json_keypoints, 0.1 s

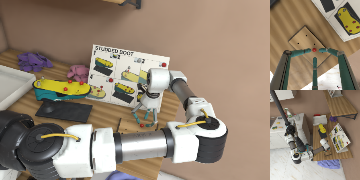R 557 -340 64, 17 12 -98, 43 -90 -4, 33, tips 0 -23 200, 20 12 200, -20 12 200. Camera -238 -471 840, 78 19 -60, 29 -95 8
{"arm": {"points": [537.5, -354.4, 181.4, 545.9, -315.7, 65.1, 569.0, -363.7, 63.0], "thumb": [0.0, -23.0, 199.7], "index": [19.8, 11.6, 199.6], "middle": [-20.0, 11.6, 199.5]}}

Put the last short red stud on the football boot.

{"arm": {"points": [533.4, -318.6, 177.4, 536.0, -318.3, 54.6, 578.8, -346.6, 66.7], "index": [19.3, 11.6, 199.6], "middle": [-20.0, 11.7, 199.5]}}
